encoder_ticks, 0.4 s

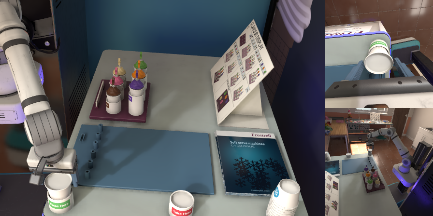R joints 66 45 78 7 68 -151, 331 -538 95, 3 21 -98, -99 13 0, 82. Torso joints 501. Camera 495 -1275 853, 11 81 -57, 99 -10 6
2795,2557,2930,2128,2823,327,82,501

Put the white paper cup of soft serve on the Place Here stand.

2809,2512,2919,2123,2880,322,110,501
